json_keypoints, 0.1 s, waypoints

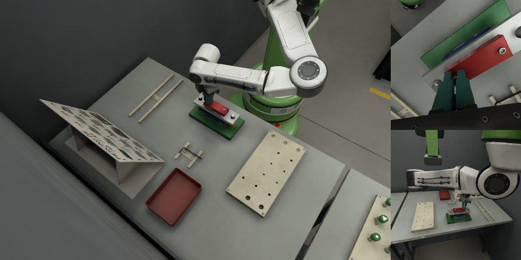R 602 -38 122, -1 0 -100, 41 91 -1, 9. Base. Camera 1148 389 993, -39 -37 -85, -61 79 -6
{"arm": {"points": [602.9, -37.8, 241.6, 596.3, -51.4, 121.7, 608.0, -25.2, 121.5]}, "base": [0.0, 0.0, 0.000]}

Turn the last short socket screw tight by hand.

{"arm": {"points": [602.4, -38.6, 242.1, 594.0, -42.5, 122.1, 612.0, -33.7, 122.2]}}
